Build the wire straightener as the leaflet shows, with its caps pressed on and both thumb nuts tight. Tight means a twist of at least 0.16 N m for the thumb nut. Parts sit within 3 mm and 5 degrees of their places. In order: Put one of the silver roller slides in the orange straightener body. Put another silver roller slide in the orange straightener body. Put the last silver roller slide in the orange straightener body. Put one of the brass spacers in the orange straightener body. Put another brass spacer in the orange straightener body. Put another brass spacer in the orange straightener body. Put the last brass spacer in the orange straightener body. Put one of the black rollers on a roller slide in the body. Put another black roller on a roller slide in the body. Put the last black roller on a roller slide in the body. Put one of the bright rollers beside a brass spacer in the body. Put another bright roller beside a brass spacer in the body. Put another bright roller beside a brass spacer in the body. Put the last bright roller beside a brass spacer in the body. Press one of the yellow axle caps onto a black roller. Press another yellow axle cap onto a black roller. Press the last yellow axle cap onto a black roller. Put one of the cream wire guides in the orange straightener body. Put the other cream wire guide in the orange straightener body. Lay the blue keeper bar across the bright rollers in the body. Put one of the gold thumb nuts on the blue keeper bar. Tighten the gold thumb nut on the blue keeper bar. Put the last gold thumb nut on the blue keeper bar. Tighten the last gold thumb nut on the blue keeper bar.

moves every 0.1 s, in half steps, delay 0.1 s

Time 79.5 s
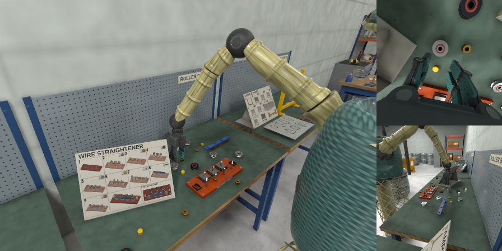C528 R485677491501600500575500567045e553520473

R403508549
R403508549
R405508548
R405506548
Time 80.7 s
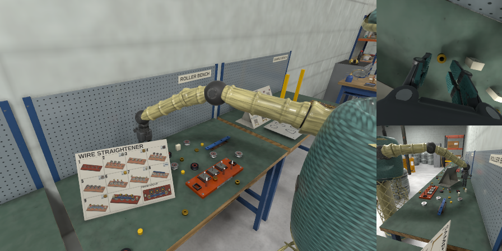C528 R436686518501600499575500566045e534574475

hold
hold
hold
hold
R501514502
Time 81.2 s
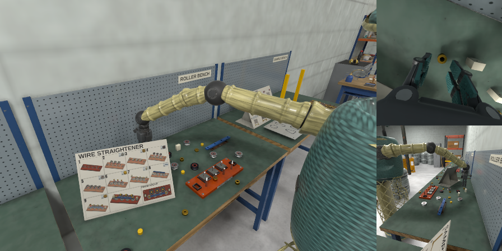C528 R436686517500600500575500567045e534574475

R503530505
R503540505
R502536503
R502528499
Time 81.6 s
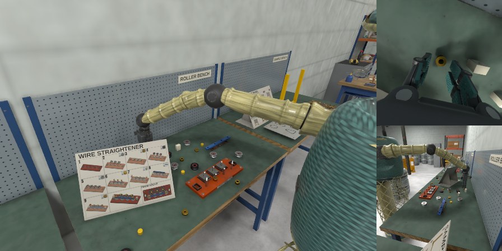C528 R436691518500600500575500566045e534579475

R500514500
R500506500
hold
hold
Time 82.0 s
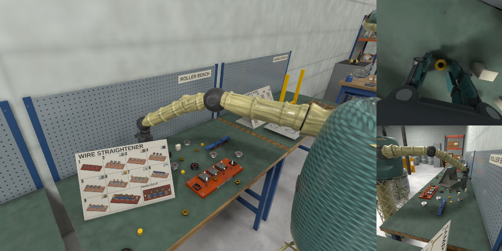C528 R436696518500600500575500567045e533583475

R502500499500500500471
hold
hold
hold
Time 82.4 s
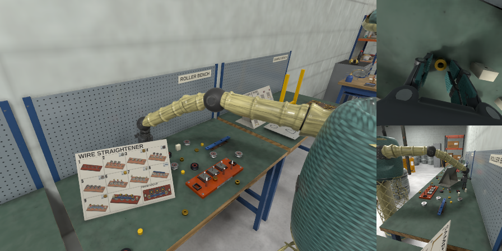C528 R436696518500600500575500567031e533582475

hold
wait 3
R501474497
R507446495e508442509
R524422486e521400517
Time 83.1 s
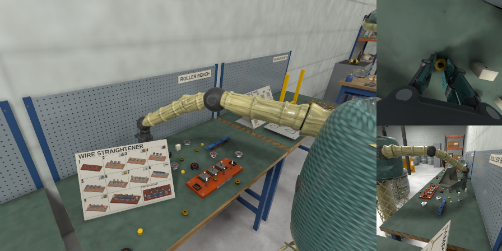C528 R437695518500600500575500567024e534580475

R543416471e528374512
R559420459
R570432454
R578448451
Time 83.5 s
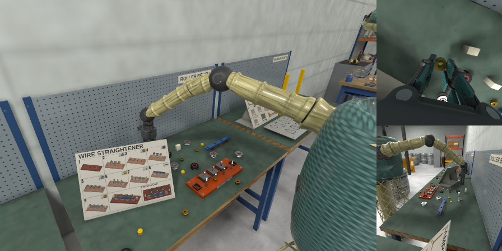C528 R443680514499600501575500567024e540554477

R584458450
R588468447
R588474445
R590478443
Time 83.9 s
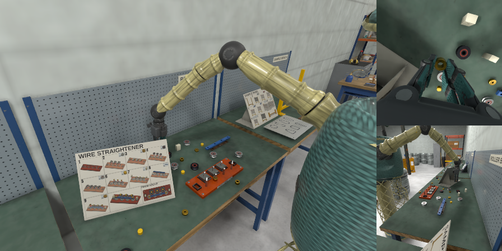C528 R463668502499600500575500567024e548530475

R589478442e539428483
R587480440
R586482438
R581482435
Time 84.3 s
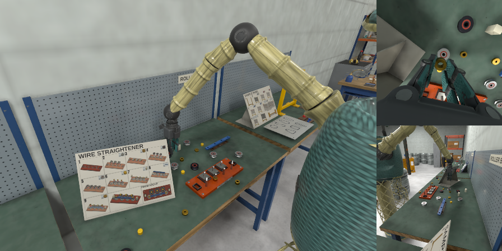C528 R482664489499600500574500567024e557513470

R581484430
R581486430
R581490430
R580496429e518460463
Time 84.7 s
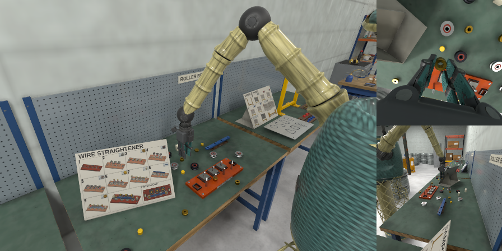C528 R498661477500600500574500567024e563501461

R578504430
R578514430
R576524434
R565538443
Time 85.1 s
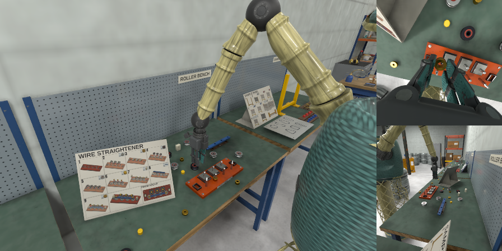C528 R518661459500600500574500567024e565493452

R550548456
R526546475
R509534492
R502516499
